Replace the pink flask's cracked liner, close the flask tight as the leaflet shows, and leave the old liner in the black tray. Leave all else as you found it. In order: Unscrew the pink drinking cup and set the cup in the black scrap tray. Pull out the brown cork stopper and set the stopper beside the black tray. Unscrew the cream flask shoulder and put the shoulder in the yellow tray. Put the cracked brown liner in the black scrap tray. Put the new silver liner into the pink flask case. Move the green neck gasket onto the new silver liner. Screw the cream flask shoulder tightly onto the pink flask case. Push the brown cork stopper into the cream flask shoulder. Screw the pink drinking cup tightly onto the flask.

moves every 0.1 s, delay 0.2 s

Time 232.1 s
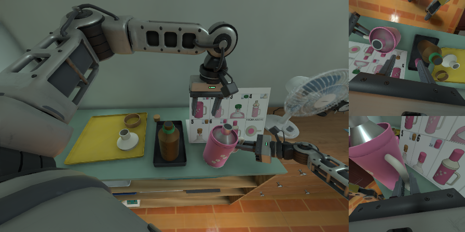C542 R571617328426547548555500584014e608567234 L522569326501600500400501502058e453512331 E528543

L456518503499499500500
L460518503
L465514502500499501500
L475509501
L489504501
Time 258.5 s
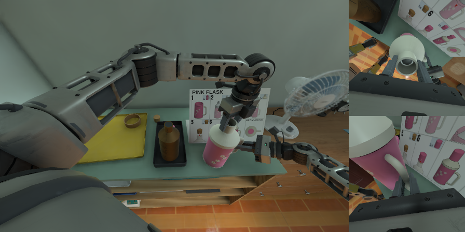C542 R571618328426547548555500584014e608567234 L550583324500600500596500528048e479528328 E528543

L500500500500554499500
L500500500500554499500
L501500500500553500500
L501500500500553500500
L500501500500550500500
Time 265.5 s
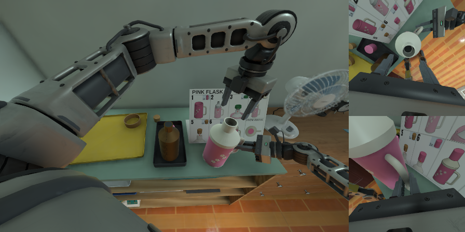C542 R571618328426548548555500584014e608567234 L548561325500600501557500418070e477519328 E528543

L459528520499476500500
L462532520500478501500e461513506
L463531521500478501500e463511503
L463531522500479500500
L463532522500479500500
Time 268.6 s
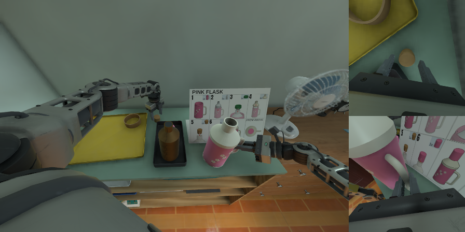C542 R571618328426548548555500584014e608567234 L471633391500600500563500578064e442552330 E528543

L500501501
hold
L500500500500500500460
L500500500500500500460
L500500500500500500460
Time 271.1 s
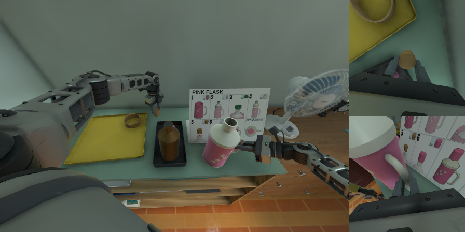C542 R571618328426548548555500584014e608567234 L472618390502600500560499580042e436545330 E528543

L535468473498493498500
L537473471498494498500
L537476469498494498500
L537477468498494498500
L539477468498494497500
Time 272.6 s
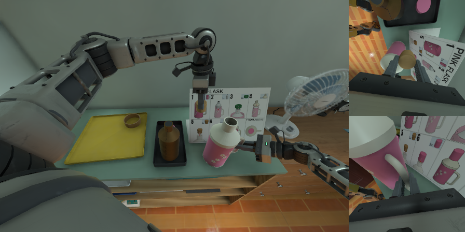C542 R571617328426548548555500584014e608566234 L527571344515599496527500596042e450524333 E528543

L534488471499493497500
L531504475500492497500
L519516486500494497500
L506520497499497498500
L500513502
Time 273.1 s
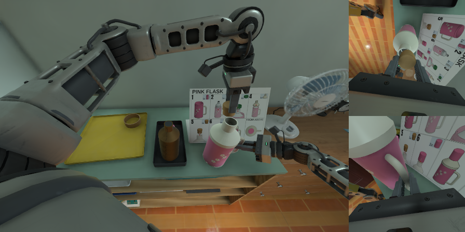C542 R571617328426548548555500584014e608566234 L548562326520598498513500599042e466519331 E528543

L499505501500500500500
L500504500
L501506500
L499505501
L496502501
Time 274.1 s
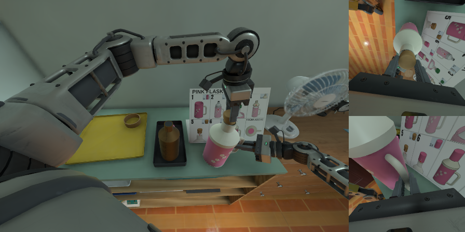C542 R571617328426548548554500584014e608566234 L549569325521598497511500599042e466523332 E528543

L503509500501500512500
L502505501501500506500
hold
hold
L500503500
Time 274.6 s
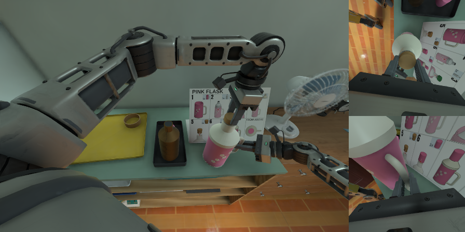C542 R571617328426547548555500584014e608567234 L550572325501600500511500599042e478521328 E528543

L500505500500500501500
L500507501
L500507501
L500507501
L500508501
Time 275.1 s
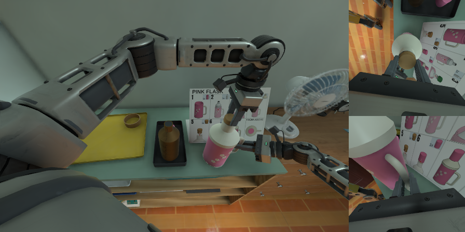C542 R571617328426548548555500584014e608567234 L551574325500600500511500599042e479521328 E528543

hold
hold
L499504501
L499501501
L499500500e499496500
Le499496500
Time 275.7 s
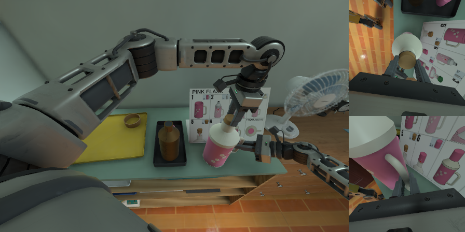C542 R571617328426547548555500584014e608567234 L551574325500600500511500599042e479522328 E528543

hold
hold
L499501501
L499502501500500500522
hold
L500502500
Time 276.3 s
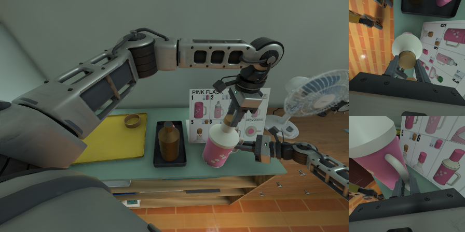C542 R571618328426548548554500584014e608567234 L551575325500600500511500599044e479521328 E528543

hold
L500497500500498500500
L497480502500488500500
L491465506500478500500
L477471515500470500500
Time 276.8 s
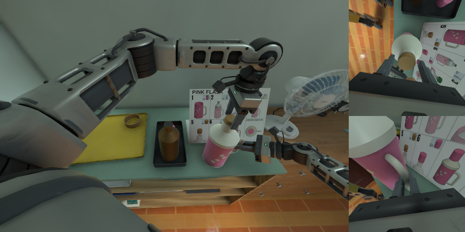C542 R571618328426547548555500584014e608567234 L550574325500600500507500600064e478521328 E528543

L464488524500467500500
L459505528500469500500
L460515527500473501500
L459520527499476501500
L456522528500476500500
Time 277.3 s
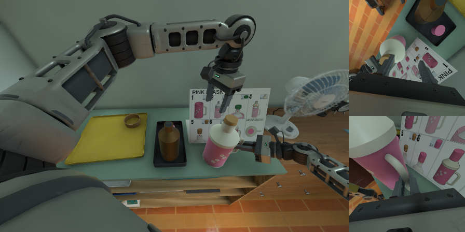C542 R571618328426547548555500584014e608567234 L534566335501600500453500588064e464516331 E528543

L454522527500475500500
L455520525500476500500
L457520525500476501500e465506496
L459521525500475501516
L465527524500473500500
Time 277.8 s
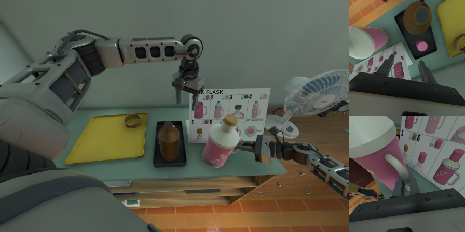C542 R571618328426547548555500584014e608567234 L510578350501600500418500557064e442523332 E528543

L471536520500472500500
L479544514500472500500
L487549508500473500500
L495553503500475500500
L500553502500476500500
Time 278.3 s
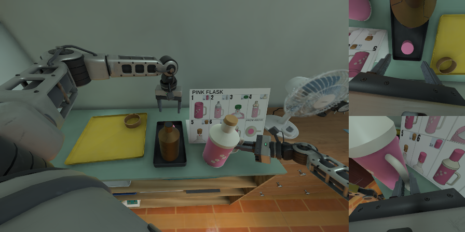C542 R571618328426547548555500584014e608567234 L493597361500600500400500508080e429530330 E528543

L501547501500479501500
L502538500501483500500e509513501
L501522499501490500500
hold
L500500500
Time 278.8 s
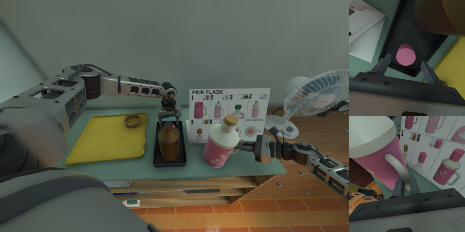C542 R571618328426547548555500584014e608567234 L493622361500600500405500469080e433540330 E528543

hold
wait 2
L500511501
L500523501
L500528500
L501526501
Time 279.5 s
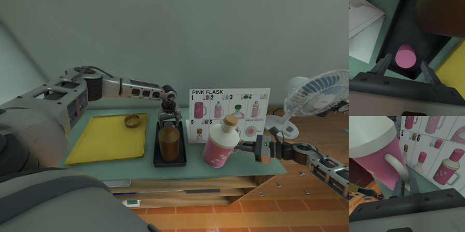C542 R571618328426547548555500584014e608567234 L493625361500600500405500468080e434542331 E528543

L501522502
L501516502
L501509501
hold
hold
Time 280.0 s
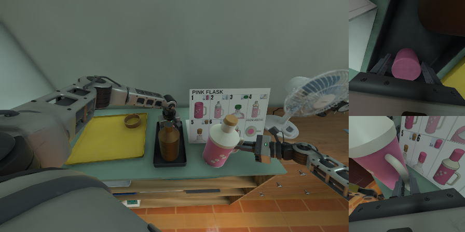C542 R571618328426547548555500584014e608567234 L493637362500600500405500468080e438548330 E528543

L500500500500500500460
L500500501500500500460
L500500500500500500460
L500500500500500500490
L500498500500500500490
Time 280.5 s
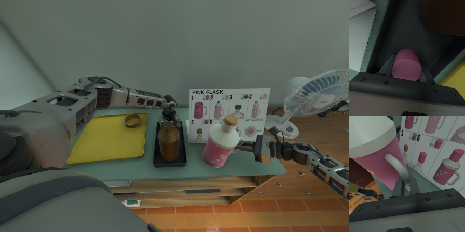C542 R571618328426547548555500584014e608567234 L493637362500600500405500468057e438549330 E528543

L500489500500500500490
L500479500
L500471500
L500470500
L501481500
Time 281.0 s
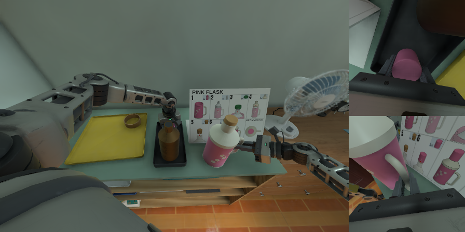C542 R571618328426547548555500584014e608567234 L493631362500600500405500468057e436546330 E528543

L500494500
hold
L500500501
L501497501500499500500
L501480501500496500500
L500462501500493500500
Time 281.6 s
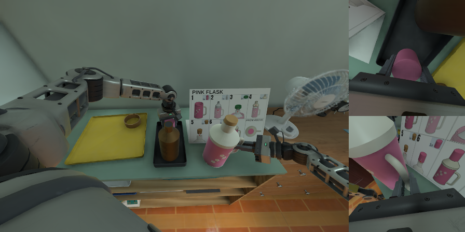C542 R571618328426547548555500584014e608567234 L493624362500600500405500468057e434542330 E528543

L500451501500490500500e491476500
L501447500499489500500
L504446498499489500500
L510448494500489500500
L520454488500488501500
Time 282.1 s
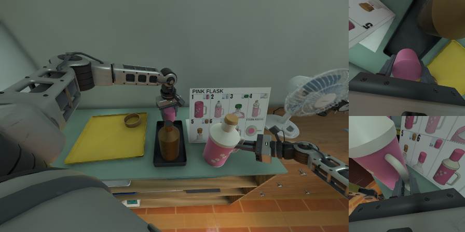C542 R571617328426547548555500584014e609566234 L493602362500600500411500455057e430532330 E528543

L530461483499488501500
L538468478499489500500
L542474474500489500500
L543477473500490500500
L543478473500490500500
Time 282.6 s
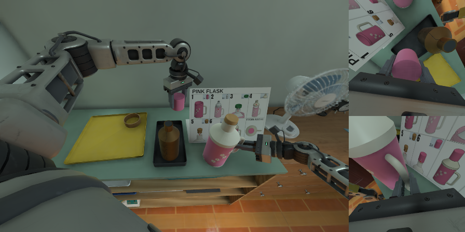C542 R571617328426547548555500584014e608566234 L506578354500600500423500437057e438522332 E528543

L543478473500489500500e537483498
L543478472500489500500
L542478472500490499500
L542479472500490499500
L543488473500488500500
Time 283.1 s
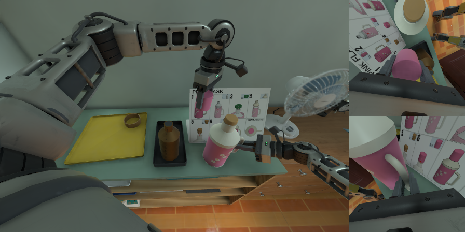C542 R571617328426547548555500584014e608567234 L530566339499600500437500422057e458515331 E528543

L540499476500487500500
L525512485500489499500
L509520494499493499500
L500520500497497495500
L497516501496499492500
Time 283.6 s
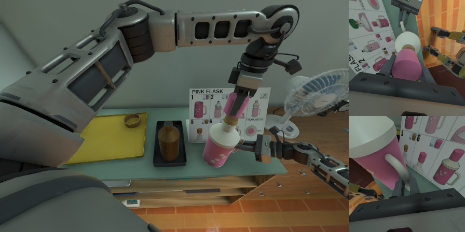C542 R571617328426547548555500584014e608567234 L550562326500600501456500410057e478512326 E528543

L495511502496500492500
L496508501497500493500
L497506501498500496500
L498505501
L500504500500500500500
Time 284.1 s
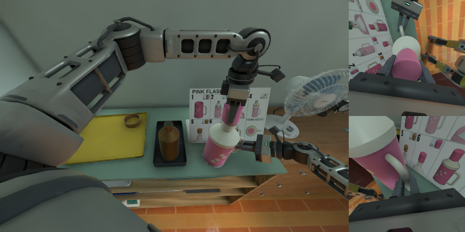C542 R571617328426548548555500584014e608567234 L549570325512599494459500409057e470518330 E528543

L503504499501500501500
L503504499503501506500
L502504499504501510500
L501506500504500509500
L500508501504500507500
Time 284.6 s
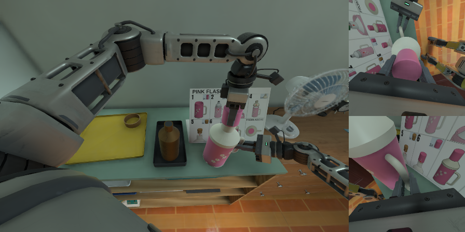C542 R571617328426547548555500584014e609567234 L550572325510599495458500409057e472518329 E528543

L499506501
hold
L499501501
hold
L499502501
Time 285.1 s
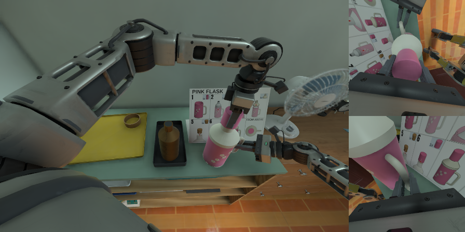C542 R571617328426548548555500584014e608567234 L550575325500600500458500409057e478517327 E528543

L499505501
L500509501
L500510500
L499509500500503500500
L499506500500522500500
L500503500500543501500
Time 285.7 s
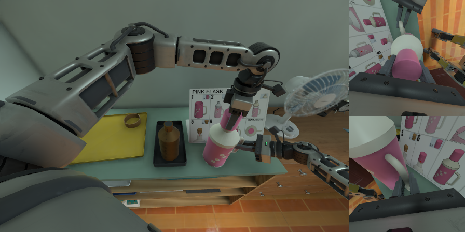C542 R571617328426547548555500584014e608567234 L550578325500600500458500409057e478519327 E528543

L500501500500552501500
L499501501500553500500
L499501501500553500500
L499501501500553500500
L499501501500553500500
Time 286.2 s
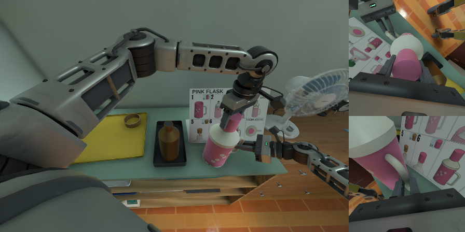C542 R571617328426547548555500584014e608567234 L550579325500600500408500461057e478521328 E528543

L500501501500554500500
L500501501500554500500
L500502501500553500500
L500502500500553500500
L500502500500553500500
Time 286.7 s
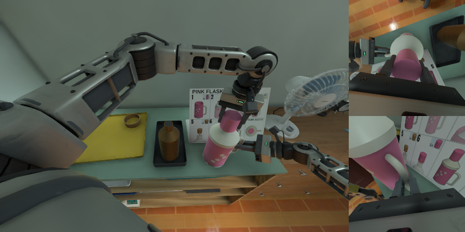C542 R571617328426547548555500584014e608567234 L550579325500600500418500558057e478523328 E528543

L500502500500553500500
L500502500500553500500
L499501500500553500500
L499501499500553500500
L500501499500553500500
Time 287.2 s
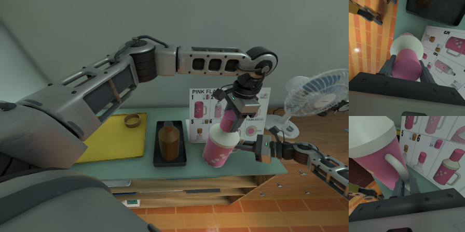C542 R571617328426547548555500584014e608567234 L550579325500600500505500600057e478525328 E528543

L500501499500553500500
L500501500500553500500e500499500
L500501500500553500500e499498500
L500501500500553500500
L500501499500554500500
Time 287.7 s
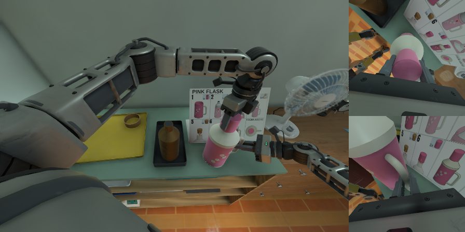C542 R571617328426547548555500584014e608567234 L550579325500600500587500549057e478526328 E528543

L500501499500554500500
L500501500500553500500
L500501500500553500500
L500501499500553500500
L500501499500553500500
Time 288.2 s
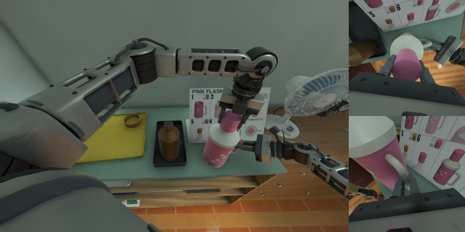C542 R571617328426547548554500584014e608567234 L550579325500600500587500451057e478526328 E528543

L500501500500549500500
L500501500500531500500
L500501500500511500500
hold
hold
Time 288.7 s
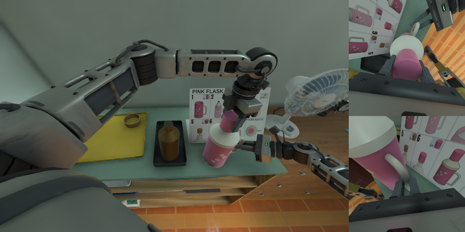C542 R571617328426547548554500584014e608567234 L550580325500600500522500402057e478527328 E528543

L500501500500500500514
hold
hold
hold
L500499500500488500500
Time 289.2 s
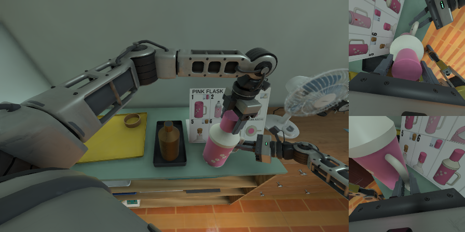C542 R571617328426547548555500584014e608567234 L550580324500600500518500402071e478527328 E528543

L500499500500468500500
L500500501500455500500
L500500501500451500500
L500500500500450500500
L501501500500450500500
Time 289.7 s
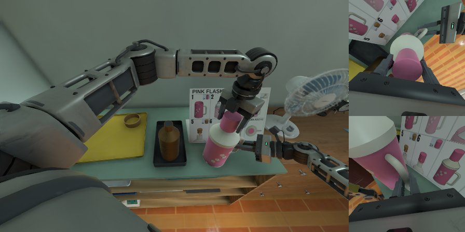C542 R571617328426547548555500584014e608567234 L550580325500600500563500423071e478527328 E528543

L501501501500450500500
L500500501500450500500
L500500500500450500500
L500501499500450500500e499496500
L500501499500450500500e499495500
